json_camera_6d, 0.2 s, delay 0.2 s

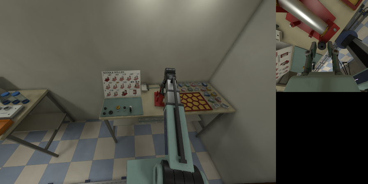R 245 13 874, 0 72 69, 53 59 -61, 35. Base. Camera 791, 0 -72 -69
{"arm": {"position": [0.245, 0.013, 0.874], "rotation": [0.847, -0.367, 0.384, 0.532, 0.585, -0.612], "gripper": 0.035}, "base": [0.000, 0.000, 0.000]}

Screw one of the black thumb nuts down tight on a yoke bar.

{"arm": {"position": [0.246, 0.013, 0.874], "rotation": [0.362, -0.645, 0.673, 0.932, 0.249, -0.262], "gripper": 0.035}, "base": [0.000, 0.000, 0.000]}
